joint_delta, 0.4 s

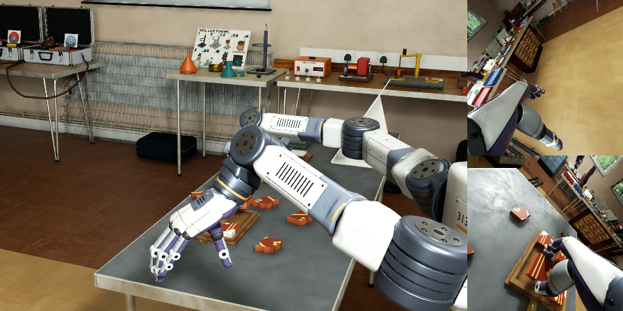R joints 55 94 -59 51 132 -90 -101, 351 -713 69, 8 -4 -100, 57 82 1, 52, tips 15 12 124, 24 79 125, 6 79 125, -10 43 56, -22 42 51. L joints 105 2 -84 72 -112 88 -111, 619 -89 218, 0 0 -100, -100 0 0, 96, tips 15 12 123, 21 -106 124, 4 -106 125, -13 -107 122, -28 -104 102. Torso joints 517. Base. Camera 796 766 688, -26 -92 -30, -96 27 2

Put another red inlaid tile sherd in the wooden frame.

R494485498474494486469485t501523496i499488498m499489497r500500501l500500500 B500500500
